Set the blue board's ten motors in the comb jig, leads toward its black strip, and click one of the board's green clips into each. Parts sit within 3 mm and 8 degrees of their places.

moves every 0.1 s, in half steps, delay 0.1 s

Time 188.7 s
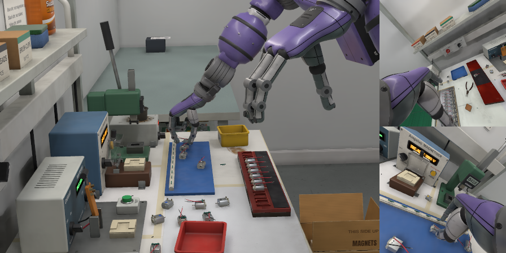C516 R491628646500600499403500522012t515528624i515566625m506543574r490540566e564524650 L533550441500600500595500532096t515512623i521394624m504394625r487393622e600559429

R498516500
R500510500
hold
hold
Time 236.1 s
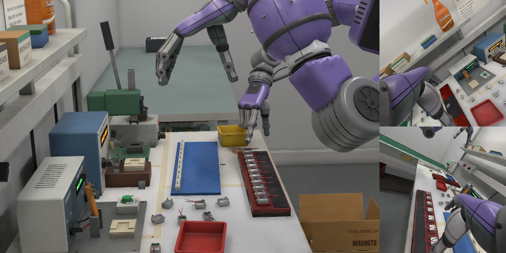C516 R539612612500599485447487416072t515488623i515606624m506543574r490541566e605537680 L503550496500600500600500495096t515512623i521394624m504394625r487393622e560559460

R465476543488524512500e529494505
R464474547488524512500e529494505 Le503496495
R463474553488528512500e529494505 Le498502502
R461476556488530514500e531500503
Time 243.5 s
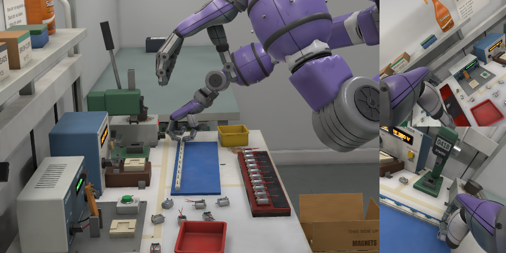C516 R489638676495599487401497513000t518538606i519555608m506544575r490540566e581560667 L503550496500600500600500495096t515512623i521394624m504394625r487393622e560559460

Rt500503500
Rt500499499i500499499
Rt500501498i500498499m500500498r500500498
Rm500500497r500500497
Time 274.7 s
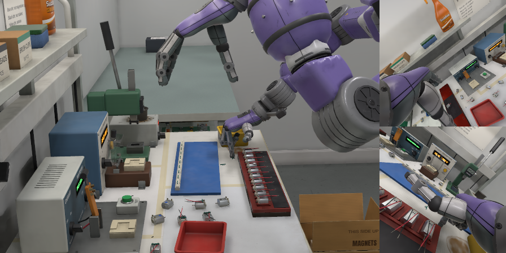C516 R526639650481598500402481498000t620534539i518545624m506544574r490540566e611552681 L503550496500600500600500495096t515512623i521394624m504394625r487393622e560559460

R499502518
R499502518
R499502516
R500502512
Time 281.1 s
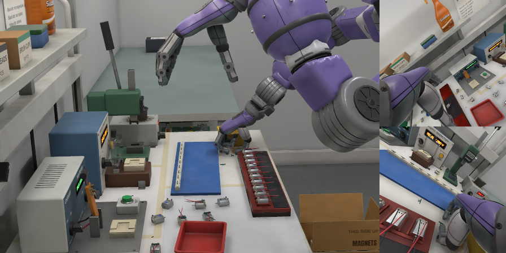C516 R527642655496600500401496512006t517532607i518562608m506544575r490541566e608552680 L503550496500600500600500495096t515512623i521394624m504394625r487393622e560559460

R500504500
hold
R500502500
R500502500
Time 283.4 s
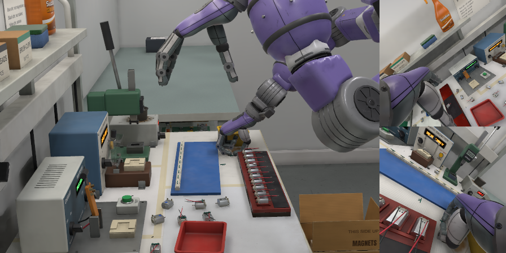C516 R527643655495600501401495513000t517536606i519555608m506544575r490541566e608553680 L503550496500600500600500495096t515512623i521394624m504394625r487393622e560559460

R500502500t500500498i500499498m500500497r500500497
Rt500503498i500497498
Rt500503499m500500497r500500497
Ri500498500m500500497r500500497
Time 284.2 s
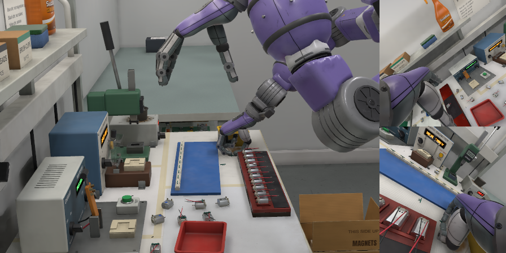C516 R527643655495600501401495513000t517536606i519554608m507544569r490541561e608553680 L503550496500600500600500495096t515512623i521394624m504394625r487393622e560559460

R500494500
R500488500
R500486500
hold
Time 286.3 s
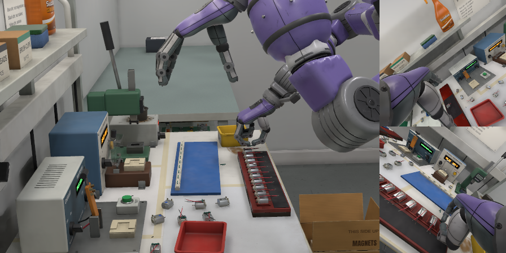C516 R538631637495600500400495493000t517536606i519554608m507544569r490541560e616548682 L503550496500600500600500495096t515512623i521394624m504394625r487393622e560559460

R500504500
hold
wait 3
R500508500t501502500
R500516500
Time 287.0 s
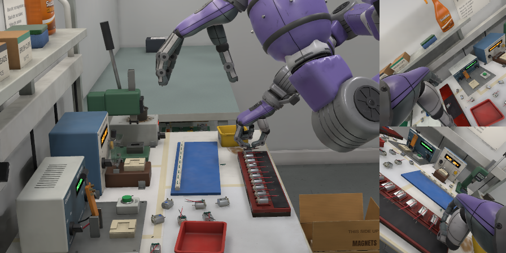C516 R538631637496600500400496493000t517536606i519554608m507544569r490541560e615548682 L503550496500600500600500495096t515512623i521394624m504394625r487393622e560559460

R500518500
R498516500
R500514500
R500510500
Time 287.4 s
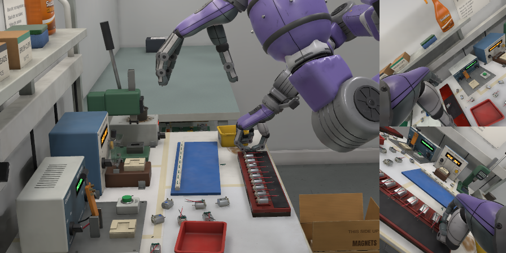C516 R538635637496600500400496493000t518536607i519553608m507544569r490541560e614550681 L503550496500600500600500495096t515512623i521394624m504394625r487393622e560559460

R500506500
hold
hold
hold
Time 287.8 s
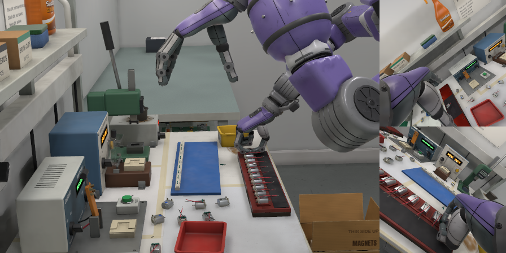C516 R538636637496600500400496493000t518536607i519553608m507544569r490541560e614550681 L503550496500600500600500495096t515512623i521394624m504394625r487393622e560559460

hold
Rt501503498
R500502500
hold
R500502500
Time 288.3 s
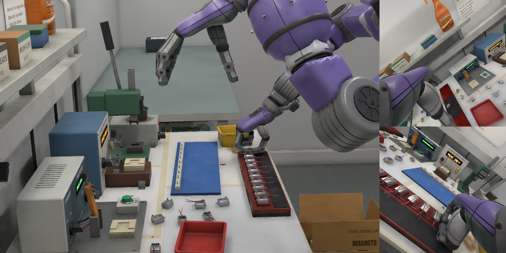C516 R538636637496600500400496493000t518535607i519553608m507544569r490541560e614550681 L503550496500600500600500495096t515512623i521394624m504394625r487393622e560559460

R500500500
hold
hold
hold
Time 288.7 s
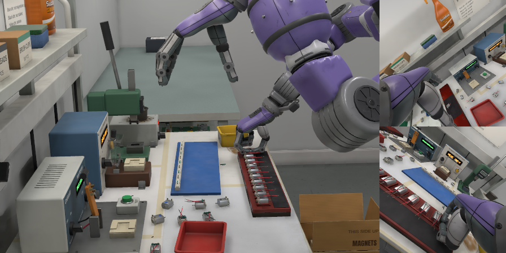C516 R538636637496600500400496493000t518535607i519553608m507544569r490541560e614550681 L503550496500600500600500495096t515512623i521394624m504394625r487393622e560559460

hold
Ri500499500
Rt500502499
Rt500501500i500499500
Rt500499500i500501500
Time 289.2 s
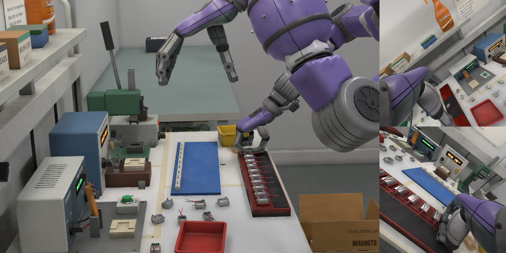C516 R538636637496600500400496493000t518536607i519553608m507544569r490541560e614550681 L503550496500600500600500495096t515512623i521394624m504394625r487393622e560559460

Rt500498500i500502500
Rt500497500i500503500
Rt500495501i499507500m500500502r500500502
Rt500498500m500500504r500499504
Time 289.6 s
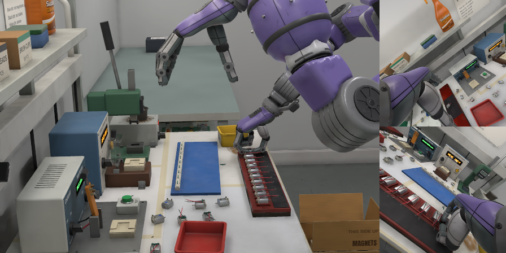C516 R538636637496600500400496493002t518533607i519556608m507544569r490541560e614550681 L503550496500600500600500495096t515512623i521394624m504394625r487393622e560559460

Rm500500504r500499504
Rm500500503r500500503
hold
Rr500500501
Rm500500501
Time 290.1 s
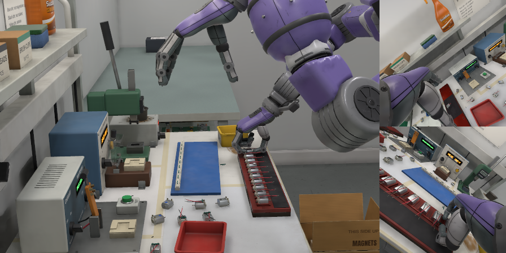C516 R538636637496600500400496493006t518532607i518561608m507543574r490540566e614550681 L503550496500600500600500495096t515512623i521394624m504394625r487393622e560559460

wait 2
R500496500
R498494500
R492494499
R490498500
R494502499
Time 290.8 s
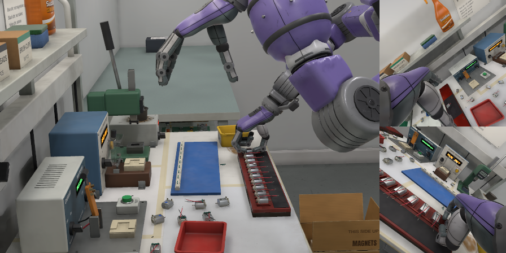C516 R537635637496600500400496493006t518532607i518561608m507544574r490540566e613550681 L503550496500600500600500495096t515512623i521394624m504394625r487393622e560559460

R498506500
R500508500
R500506500
hold
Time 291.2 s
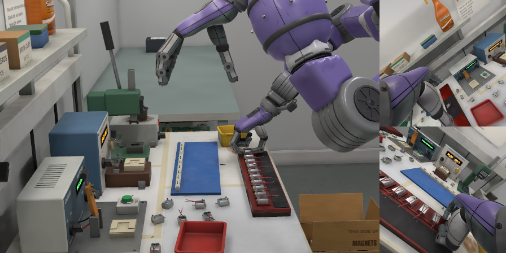C516 R537636637496600500400496493006t518532607i518561608m507544574r490540566e613551681 L503550496500600500600500495096t515512623i521394624m504394625r487393622e560559460

hold
R500496500t500501500i500499500
R500492500t500501499
R500484500t500503499i500498499m500500498r500500498
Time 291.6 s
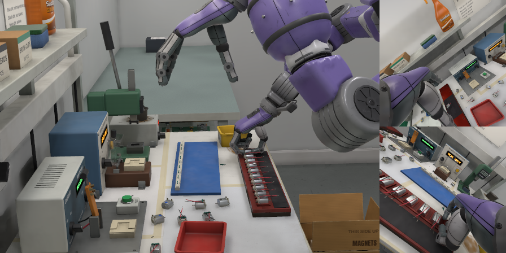C516 R537636637496600500400496493005t518532607i518561608m507544574r490540566e613550681 L503550496500600500600500495096t515512623i521394624m504394625r487393622e560559460

R500478502498500500500t500501500i500499500m499500500r500500501
R501472508492508501500t500502499i500498499m500500499r500500499
R505470515486518500500m500500498r500501498
R508468521482522499500t500499500i500499500m500500501r500500501
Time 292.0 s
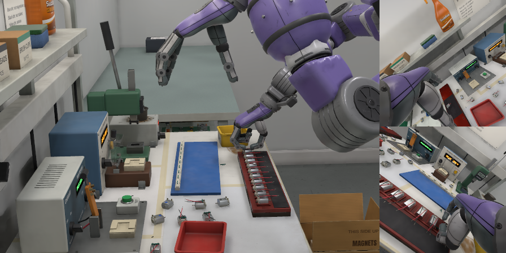C516 R537632638495600498400495495003t518534606i518559607m506543573r490540565e615549681 L503550496500600500600500495096t515512623i521394624m504394625r487393622e560559460

R506472521482522499500t500501500i500499500m499500500r499500500
R504492511t500501501i500500501m500500502r500500502
R501512504496504501500t500501500i500499500m500500501r500500501
R500516502t500500501i500500501
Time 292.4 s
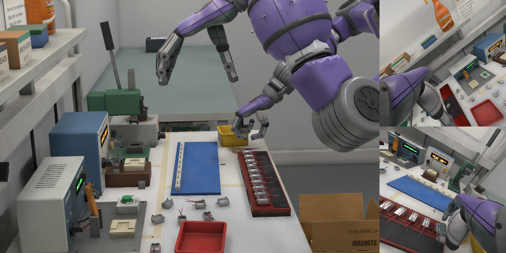C516 R538628641495599488401496509001t518535606i518559608m506543573r490540565e620546682 L503550496500600500600500495096t515512623i521394624m504394625r487393622e560559460

R500510500
R500506500
Ri500500499
hold
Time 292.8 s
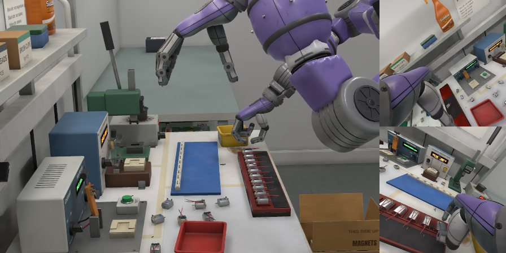C516 R538630641495599487401496509001t518535607i518559608m506543574r490540566e619546682 L503550496500600500600500495096t515512623i521394624m504394625r487393622e560559460

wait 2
R501504492500498500500
R501508484500494500500
R503512481500492498500
R503512483500494498500
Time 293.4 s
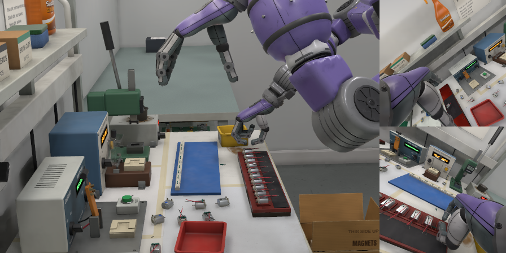C516 R538631640495599487400496507001t518535607i518559607m506543574r490540566e618547682 L503550496500600500600500495096t515512623i521394624m504394625r487393622e560559460

R500508490500496500500
R499502494
hold
hold
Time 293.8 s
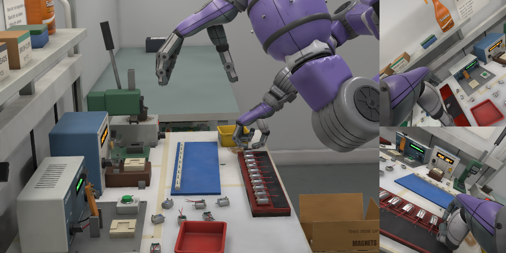C516 R538632637496599487400496504001t518535607i518559607m506543574r490540566e617548682 L503550496500600500600500495096t515512623i521394624m504394625r487393622e560559460

R500508500
R500518500
R502522500
R500520500
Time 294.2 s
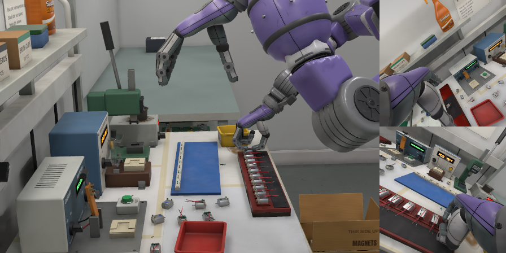C516 R538635637496599487400496504001t518535607i518559607m506543574r490540566e616549682 L503550496500600500600500495096t515512623i521394624m504394625r487393622e560559460

R500514500
R500510500
hold
hold
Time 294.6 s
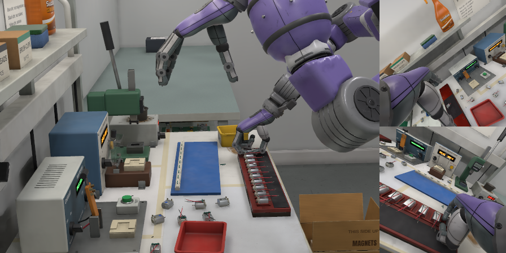C516 R538637637496599487400496504001t518535606i518559607m506543574r490540566e615550681 L503550496500600500600500495096t515512623i521394624m504394625r487393622e560559460

Rt500502500i500498500
Rt500504500i500496500
hold
Ri501496500
Rt500503500i501496500
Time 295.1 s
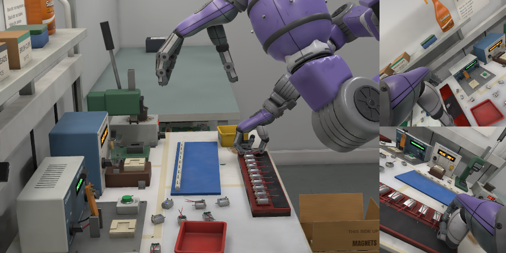C516 R538637637496599487400496504000t518539606i519556607m506543574r490540566e615550681 L503550496500600500600500495096t515512623i521394624m504394625r487393622e560559460

Ri501496500
Rt500504500i500497500
Rt500501499i500499499r500500499
Rt500501498i500498498m500500497r500500497
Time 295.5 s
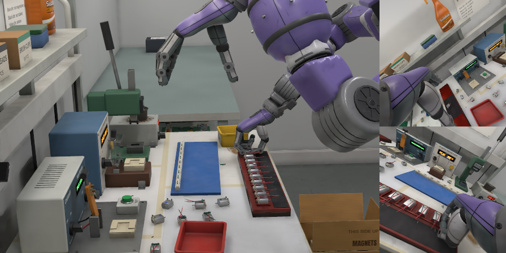C516 R538637637496599487400496504000t518540607i519553608m506543574r490540566e615550681 L503550496500600500600500495096t515512623i521394624m504394625r487393622e560559460

hold
R500498500t500503499i500497499m500500497r500500497
R500494500m500500497r500500497
R498488500
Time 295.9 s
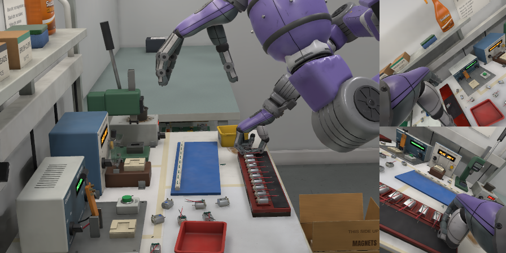C516 R538637637496599487400496504000t518540606i519553608m506543571r490540562e615550681 L503550496500600500600500495096t515512623i521394624m504394625r487393622e560559460

R500482500
R500478500
R500474502
R495472515500504500500
